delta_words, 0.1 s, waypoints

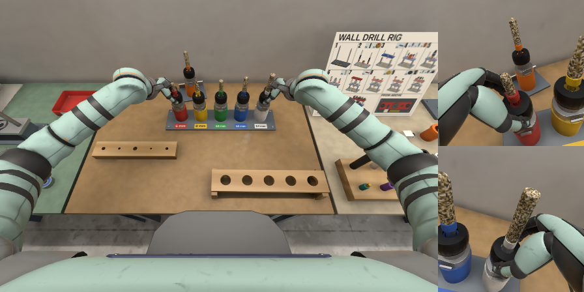R 172 473 468, -45 88 12, 25 0 97, 37, tips 12 13 104, 20 63 105, 5 63 105. L -160 472 469, 46 88 10, 23 0 -97, 38, tips 13 -12 104, 20 -63 105, 5 -63 105. Base. Head 0 56. Camera 1396, 0 87 49, 100 0 0

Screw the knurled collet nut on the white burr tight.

R right 1 tipaway 0 close 15t503531492i499486497m499486496 L right 0 close 15t501479496i498512497m500510497 B500500500
